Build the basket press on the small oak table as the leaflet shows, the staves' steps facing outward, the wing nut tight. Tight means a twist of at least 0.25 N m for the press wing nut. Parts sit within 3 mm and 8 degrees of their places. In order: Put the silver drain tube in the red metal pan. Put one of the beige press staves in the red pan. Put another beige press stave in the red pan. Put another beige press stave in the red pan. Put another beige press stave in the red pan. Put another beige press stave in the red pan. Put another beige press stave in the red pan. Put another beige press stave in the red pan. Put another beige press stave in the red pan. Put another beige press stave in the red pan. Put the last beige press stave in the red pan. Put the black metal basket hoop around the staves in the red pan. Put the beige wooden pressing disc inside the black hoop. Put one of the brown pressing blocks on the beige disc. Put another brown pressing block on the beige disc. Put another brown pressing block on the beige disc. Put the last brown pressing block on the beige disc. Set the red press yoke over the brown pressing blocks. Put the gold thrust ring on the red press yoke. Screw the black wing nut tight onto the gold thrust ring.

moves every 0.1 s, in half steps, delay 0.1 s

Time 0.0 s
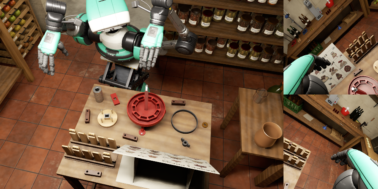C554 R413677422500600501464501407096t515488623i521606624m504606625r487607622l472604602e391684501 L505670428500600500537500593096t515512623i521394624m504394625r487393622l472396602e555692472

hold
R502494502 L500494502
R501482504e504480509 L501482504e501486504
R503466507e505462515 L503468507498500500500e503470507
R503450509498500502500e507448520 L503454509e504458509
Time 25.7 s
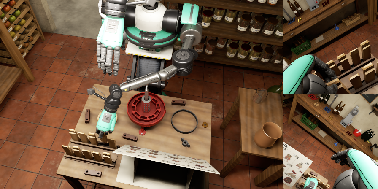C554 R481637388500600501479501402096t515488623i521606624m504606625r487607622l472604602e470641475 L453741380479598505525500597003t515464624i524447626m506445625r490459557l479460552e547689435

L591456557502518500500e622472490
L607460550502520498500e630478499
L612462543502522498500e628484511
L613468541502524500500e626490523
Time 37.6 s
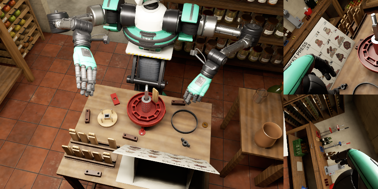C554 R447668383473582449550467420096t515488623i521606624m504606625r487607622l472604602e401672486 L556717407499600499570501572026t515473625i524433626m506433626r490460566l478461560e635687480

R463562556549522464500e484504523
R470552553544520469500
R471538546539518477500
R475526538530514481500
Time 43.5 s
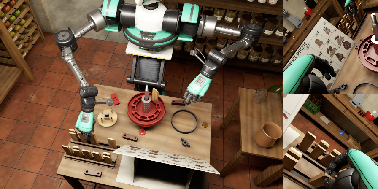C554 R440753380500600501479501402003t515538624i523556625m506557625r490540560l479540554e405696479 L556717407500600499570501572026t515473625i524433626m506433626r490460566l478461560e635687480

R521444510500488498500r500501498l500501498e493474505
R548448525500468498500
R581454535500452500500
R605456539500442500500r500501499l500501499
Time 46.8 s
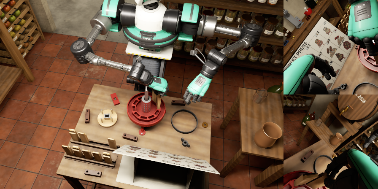C554 R522733425503600501599497511003t515538624i523556625m506557625r490542556l478542551e427698464 L556717407499600499570501572026t515473625i524433626m506433626r490460566l478461560e635687480

R500510500
R500512502
R500510502
R500510500
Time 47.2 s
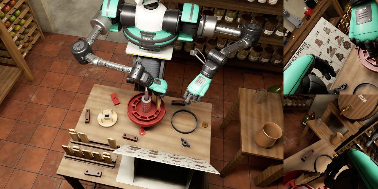C554 R522736425503600501599497511003t515538624i523556625m506557625r490542556l478542551e427700464 L556717407500600499570501572026t515473625i524433626m506433626r490460566l478461560e635687480

R500510500
R500510500
R500510500
hold
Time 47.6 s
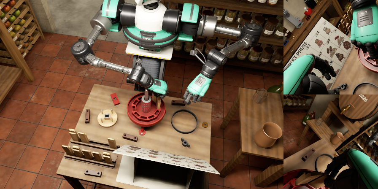C554 R522737425503600501599497511003t515538624i523556625m506556625r490542556l478542551e427700464 L556717407500600499570501572026t515473625i524433626m506433626r490460566l478461560e635687480

R500498500
R500494500
hold
hold
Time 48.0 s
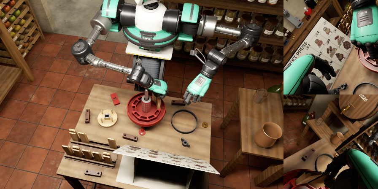C554 R522737425503600501599497511003t515538624i523556625m506556625r490542556l478542551e427701464 L556717407500600499570501572026t515473625i524433626m506433626r490460566l478461560e635687480

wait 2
R500498500t501508498i500496499m500496499
Rt500501500i500499500m500499500
Rt500499500i500501500m500501500
R500494500t500499500i499502500m500502500
R500482500t500498499i500502499m500502499
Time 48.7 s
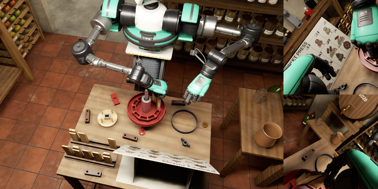C554 R522737425503600501599497511006t515537625i523557626m506557626r490542556l478542551e427701464 L556717407499600499570501572026t515473625i524433626m506433626r490460566l478461560e635687480

R499470496500504500500i500503500m500503500
R493470470500518500500t500492500i500508500m500508500r500498502l500499501
R484478442500534500500t500492500r500498506l501498505
R458492427500548500500i500506500l500499504
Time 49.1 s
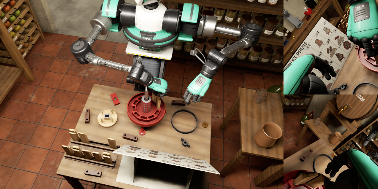C554 R522733423502600501600497506012t515534624i523561625m506561625r490542556l478541551e428698464 L556717407499600499570501572026t515473625i524433626m506433626r490460566l478461560e635687480

R430504428500556500500t500496500m500502500l500499503e458484521
R403510442500560502500i501501500r500500502l500500502
R388512457498560502500r500500502
R384516467500560500500
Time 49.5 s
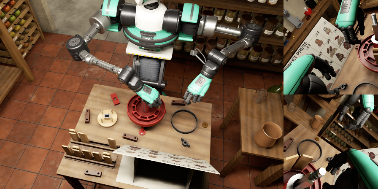C554 R509733408502600501595498469025t515527624i523567625m506567625r490540562l478540556e420695467 L556717406499600499570501572026t515473625i524433626m506433626r490460566l478461560e635686480

R384516467500558500500r500500502l500500502
R386518465500558502500r500500502
R387518461502560502500r500500502e458490539
R389518460502560502500l501500501
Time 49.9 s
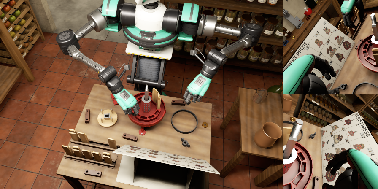C554 R484736401501600500573499432025t515526624i524567625m507567625r490540564l478540558e407695477 L556717407499600499570501572026t515473625i524433626m506433626r490460566l478461560e635686480

R389516460500560502500l501499501
R391518462500560502500
R389520463502560500500
R384520465502558500500e487498518
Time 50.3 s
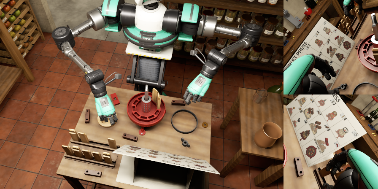C554 R461740392500600500537500407025t515526624i524567625m507567625r490540566l479539559e401695483 L556717407499600499570501572026t515473625i524433626m506433626r490460566l478461560e635687480

R384522469500554502500e490496512
R390522470500550502500
R402522470500546502500
R429520475500536502500
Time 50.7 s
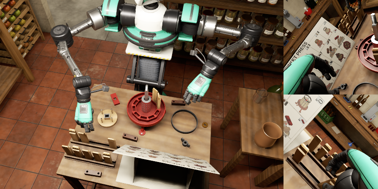C554 R437745385500600501498501400025t515526624i524567625m507567625r490540566l479539559e399695486 L556717407500600499570501572026t515473625i524433626m506433626r490460566l478461560e635687480

R460518485500526502500
R485512493
R496504497500504500500
hold
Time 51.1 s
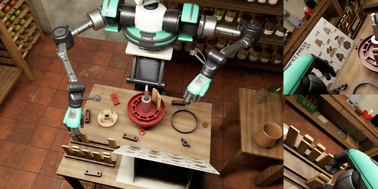C554 R427749382500600501479501402025t515526624i524567625m507567625r490540566l479539559e400696485 L556717407500600499570501572026t515473625i524433626m506433626r490460566l478461560e635687480

hold
R502512498t500502500i500497500m500497500
R505526497502500502500t500504500i500495500m500495500
R505532495m500495500
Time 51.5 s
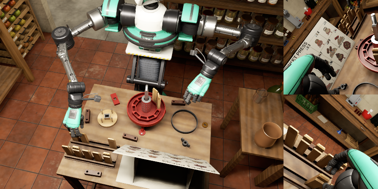C554 R427749381500600501479501402025t515527624i524567625m506566625r490540566l479539559e400696485 L556717407500600499570501572026t515473625i524433626m506433626r490460566l478461560e635687480

R505528495t500504500i500495500m500495500
R500518498t500504500i500495500m500495500
Ri500495500m500495500
Rt500504500i500495500m500495500
